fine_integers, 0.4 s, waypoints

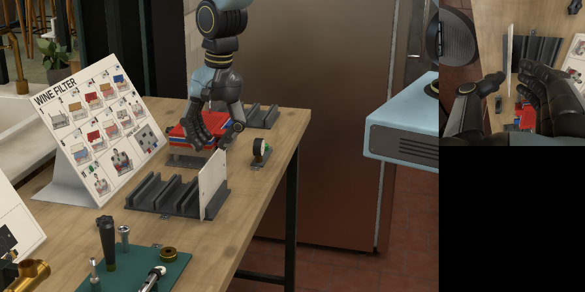R 543 201 169, 10 2 -99, 95 31 10, 24, tips 0 -25 175, 30 22 178, 0 22 178, -30 22 178. Camera -209 1205 684, 54 -74 -39, -81 -58 -2
54292,20146,16901,18038,24861,1190,2401,0,-2497,17528,3034,2221,17822,0,2234,17771,-3034,2183,17801

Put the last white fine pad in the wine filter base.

54167,20213,11706,18054,24894,1278,2412,0,-2540,17535,3034,2222,17817,0,2200,17767,-3034,2202,17809
